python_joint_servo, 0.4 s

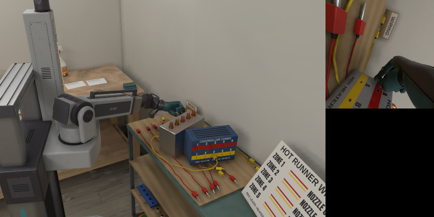R joints -46 72 56 -83 -56 24, 604 294 953, 59 -73 -34, 78 62 1, 0, tips 14 55 118, 24 50 120, 5 42 118, -8 30 69, -17 31 62. Torso joints 704. Base. Camera 249 -1257 1884, 13 87 -48, 99 -14 1
arm.servo_j([-0.803, 1.251, 0.056, -1.449, -0.975, 0.426])
arm.gripper.move(0.000)
arm.move_thumb(0.014, 0.055, 0.118)
arm.move_index(0.024, 0.050, 0.120)
arm.move_middle(0.005, 0.042, 0.118)
arm.move_ring(-0.008, 0.030, 0.069)
arm.move_little(-0.017, 0.031, 0.062)
torso.move(0.704)
base.move(0.000, 0.000, 0.000)

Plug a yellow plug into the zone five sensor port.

arm.servo_j([-0.784, 1.248, 0.054, -1.455, -0.957, 0.429])
arm.move_thumb(0.018, 0.063, 0.113)
arm.move_index(0.021, 0.043, 0.117)
arm.move_ring(-0.008, 0.030, 0.068)
